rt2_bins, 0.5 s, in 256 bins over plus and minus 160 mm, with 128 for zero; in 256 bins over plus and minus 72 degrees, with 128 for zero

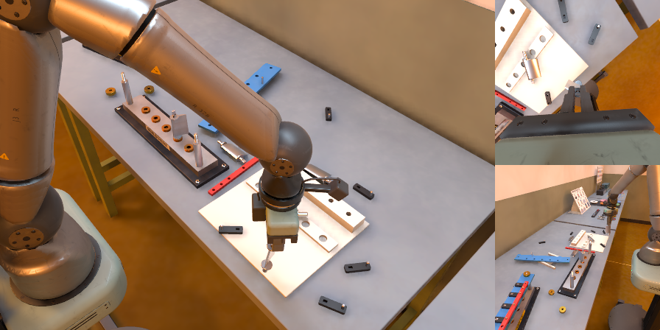R 351 -275 140, 0 0 -100, -64 -77 0, 10. Camera 24 -570 782, 46 52 -72, 75 -66 -1

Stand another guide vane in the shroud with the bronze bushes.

0 137 169 158 126 128 119 255
